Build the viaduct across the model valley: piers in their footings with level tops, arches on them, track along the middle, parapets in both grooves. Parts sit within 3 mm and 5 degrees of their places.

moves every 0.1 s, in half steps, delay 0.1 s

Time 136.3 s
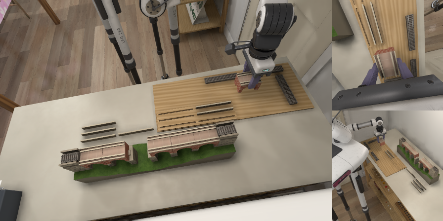C561 R555636347500600500489500599050e563587439

R409474444500498500500
R409474442
R411476442
R411476444
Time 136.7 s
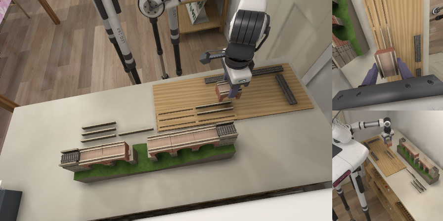C561 R535630336500600501488499599050e561582424

R409474444
R409474444
R409474444
R411476444498498502500
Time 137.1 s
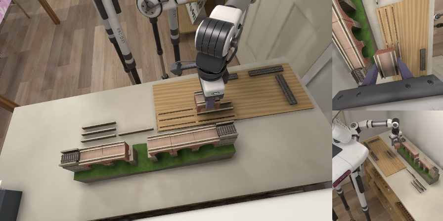C561 R519626325500600501488499599050e555577407

R409474442
R409474442
R409474444
R411474444
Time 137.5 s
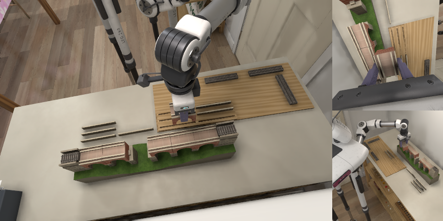C561 R497620312500600501487499599050e545574391

R411474444
R409478444
R407484444
R415496447498498500500
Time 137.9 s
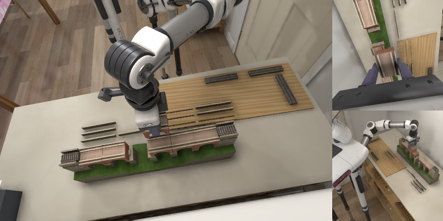C561 R478615300500600501487499599050e531571375

R427512453
R448524467
R471530482
R490524493
